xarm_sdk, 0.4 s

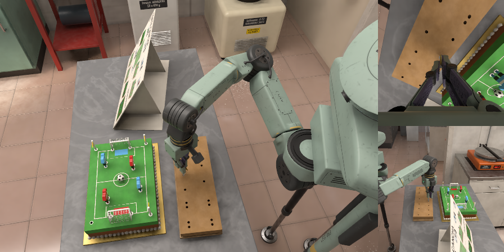R 579 21 97, 0 0 -100, 62 78 0, 4. Base. Camera 461 481 907, 12 -60 -79, -98 -20 0
arm.set_servo_cartesian([578.8, 20.6, 96.6, 179.7, -0.1, 141.5])
arm.set_gripper_position(31)
base.move(0.0, 0.0, 0.0)

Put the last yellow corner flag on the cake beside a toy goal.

arm.set_servo_cartesian([594.4, 36.6, 184.3, 180.0, 0.0, 127.2])
arm.set_gripper_position(3)
